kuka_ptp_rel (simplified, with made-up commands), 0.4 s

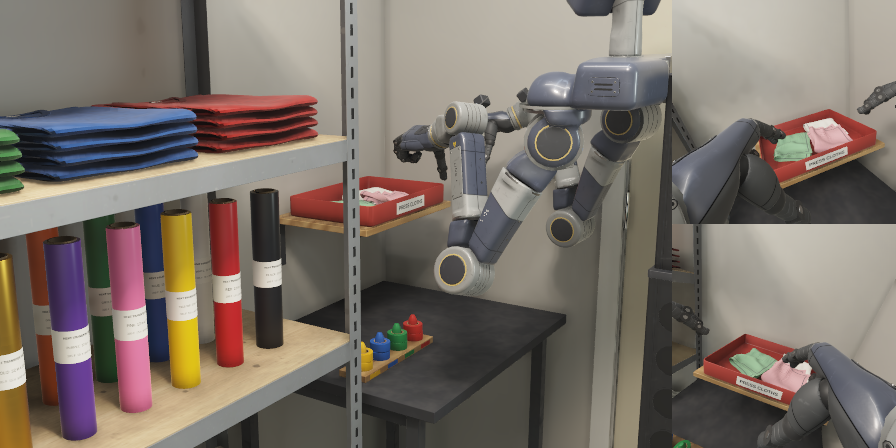R joints 10 32 -7 135 28 -102 25, 445 -116 1202, 33 46 -82, 93 0 37, 96, tips 15 -10 123, 24 103 125, 7 104 125, -10 41 66, -21 39 60. L joints 23 35 -32 134 26 -94 40, 445 72 1202, 33 -50 -80, -93 0 -37, 96, tips 15 10 123, 24 -103 125, 6 -104 125, -10 -41 66, -21 -39 60. Torso joints 674. Base. Camera -527 1656 1490, 59 -77 -22, -79 -61 -2

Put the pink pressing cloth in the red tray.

R: PTP_REL {A1 0.06, A2 -0.05, A3 0.07, A4 0.26, A5 0.11, A6 -0.20, A7 0.03}
R: GRIP(95.9)
L: PTP_REL {A1 0.10, A2 -0.18, A3 0.05, A4 0.37, A5 0.05, A6 -0.20, A7 -0.03}
